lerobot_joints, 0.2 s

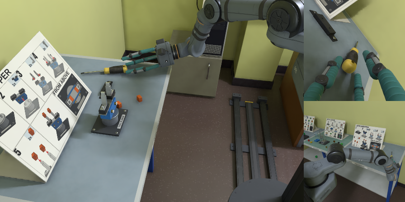R joints 24 24 100 61 87 81 -94, 739 -271 38, 93 27 -24, 23 7 97, 52. Torso joints 824. Base. Camera 436 707 733, 15 -73 -67, -98 -19 -1
{"j1.pos": 23.6, "j2.pos": 24.4, "j3.pos": 99.9, "j4.pos": 60.8, "j5.pos": 87.0, "j6.pos": 80.8, "j7.pos": -94.3, "grip.pos": 41, "t1.pos": 824.3, "forward.pos": 0.0, "left.pos": 0.0, "turn_left.pos": 0.0}

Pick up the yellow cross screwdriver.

{"j1.pos": 23.9, "j2.pos": 21.4, "j3.pos": 102.9, "j4.pos": 54.0, "j5.pos": 89.6, "j6.pos": 77.8, "j7.pos": -89.9, "grip.pos": 41, "t1.pos": 824.3, "forward.pos": 0.0, "left.pos": -0.1, "turn_left.pos": 0.0}
